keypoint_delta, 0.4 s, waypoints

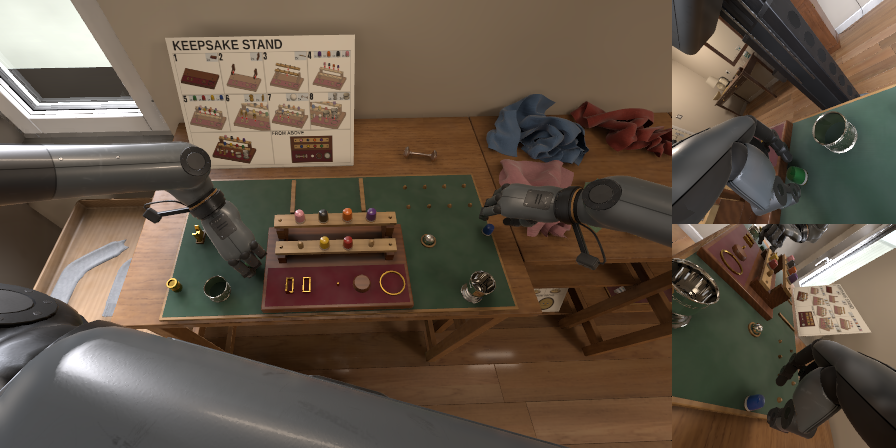R 346 564 370, 5 93 37, -92 -10 37, 17, tips 17 23 124, 26 69 125, 6 44 75, -13 40 66. L -180 592 281, 19 98 8, -60 6 80, 16, tips 17 -24 123, 25 -69 125, 6 -44 75, -13 -40 67. Base. Head 14 58. Camera 637, 0 85 53, 100 0 0

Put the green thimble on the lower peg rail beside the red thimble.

R500500500t500500500i500500500m500500500r500500500 L500511499506499492493501509t500494500i500508500m500500500r500500500 B500500500
